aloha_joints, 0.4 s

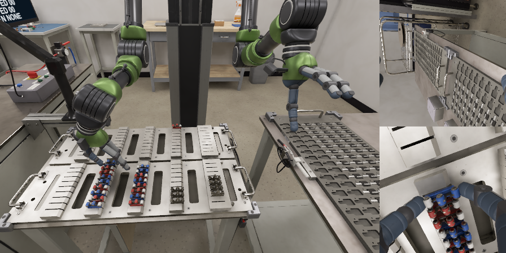R joints 6 19 74 -32 -98 -86, 568 -308 52, 0 15 -99, 23 96 14, 59, tips 0 -27 146, 12 25 150, -12 74 147. L joints 0 14 113 0 -106 0, 671 221 303, 88 0 -47, -47 0 -88, 126, tips 0 75 145, 12 -74 147, -12 -74 147. Torso joints 694. Base. Camera 987 -71 512, -79 6 -61, 6 100 2
[0.001, 0.250, 1.981, 0.003, -1.842, 0.003, 1.00, 0.000, 0.075, 0.145, 0.012, -0.074, 0.147, -0.012, -0.074, 0.147, 0.103, 0.338, 1.286, -0.552, -1.708, -1.503, 0.47, 0.000, -0.027, 0.146, 0.012, 0.025, 0.150, -0.012, 0.074, 0.147, 0.694, 0.000, 0.000, 0.000]

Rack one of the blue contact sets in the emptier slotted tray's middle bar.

[0.001, 0.249, 1.983, 0.003, -1.843, 0.003, 1.00, 0.000, 0.075, 0.145, 0.012, -0.074, 0.147, -0.012, -0.074, 0.147, 0.116, 0.249, 1.544, -0.512, -1.828, -1.410, 0.44, 0.000, -0.025, 0.146, 0.012, 0.021, 0.150, -0.012, 0.074, 0.147, 0.694, 0.000, 0.000, 0.000]
